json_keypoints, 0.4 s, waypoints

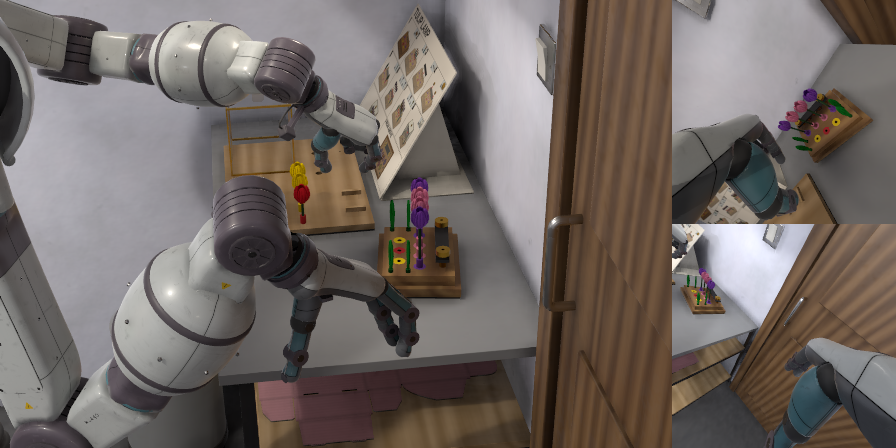R 419 -406 258, 0 0 -100, 100 0 0, 119, tips 21 -13 152, 30 130 154, 6 130 155. L 703 191 186, 9 45 -89, -93 35 8, 28, tips 21 -24 153, 22 -92 155, 9 -54 92. Base. Camera -42 -1424 1068, 36 80 -49, 90 -42 -3
{"right": {"points": [418.5, -406.6, 377.7, 349.1, -406.4, 257.6, 488.1, -406.3, 257.7], "thumb": [21.3, -13.5, 151.9], "index": [30.0, 129.6, 153.6], "middle": [5.7, 130.2, 154.5]}, "left": {"points": [691.9, 137.7, 293.1, 680.3, 199.9, 188.3, 725.6, 183.0, 184.5], "thumb": [21.4, -24.3, 153.0], "index": [21.9, -92.0, 154.8], "middle": [8.7, -54.3, 92.3]}, "base": [0.0, 0.0, 0.000]}

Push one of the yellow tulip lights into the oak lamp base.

{"right": {"points": [418.5, -406.3, 377.4, 348.9, -406.4, 257.5, 487.9, -406.3, 257.4]}, "left": {"points": [629.9, 272.8, 200.2, 652.3, 356.5, 113.7, 688.4, 324.9, 106.2], "thumb": [21.7, -24.3, 153.0], "index": [21.9, -91.2, 154.8], "middle": [8.7, -54.2, 92.3]}, "base": [0.0, 0.2, 0.000]}
